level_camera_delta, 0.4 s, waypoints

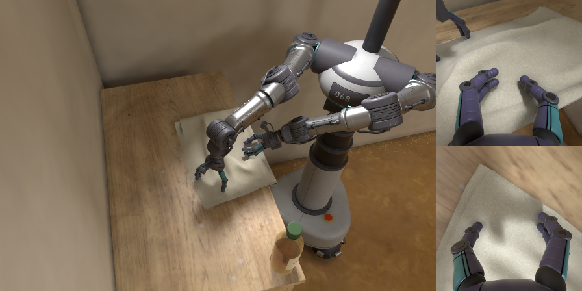R -17 896 577, -17 96 -24, -85 -2 52, 70, tips 0 -41 96, 8 41 97, -8 41 97. L 89 889 700, -88 48 0, 10 18 98, 27, tips 0 19 96, 8 -19 97, -8 -18 97. Camera 1790, 0 78 62, 100 0 0

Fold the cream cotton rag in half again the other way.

R500503500500500500499t500501500i500500500m500499500 L494510499500500500499t500500500i500499500m500500500
